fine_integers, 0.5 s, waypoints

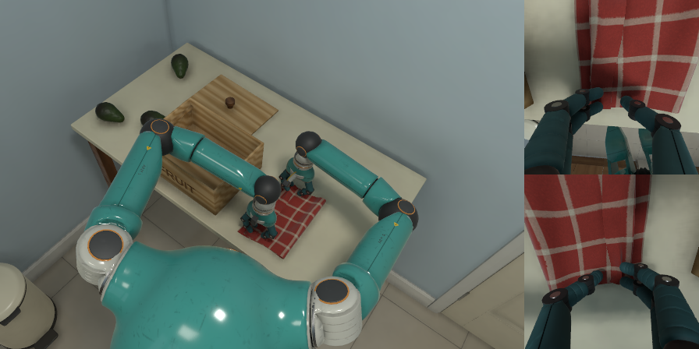R 525 -118 32, 2 4 -100, 41 91 5, 23, tips 0 -21 145, 12 19 146, -12 19 146. L 354 -37 30, 2 5 -100, -41 -91 -5, 24, tips 0 21 146, 12 -20 147, -12 -20 147. Base. Camera -208 -106 1135, 57 7 -82, 21 -98 6
52531,-11829,3155,6576,30581,722,2323,0,-2104,14543,1152,1942,14630,-1152,1916,14620,35377,-3750,2951,-30234,6550,-91,2377,0,2119,14565,1151,-1966,14666,-1152,-1970,14678,0,0,0

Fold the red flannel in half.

52164,-12528,1967,6569,30571,827,2332,0,-2064,14544,1151,1977,14641,-1152,1951,14630,35097,-4523,1920,-30218,6542,-117,2388,0,2127,14560,1151,-1967,14672,-1151,-1961,14695,-7,5,1
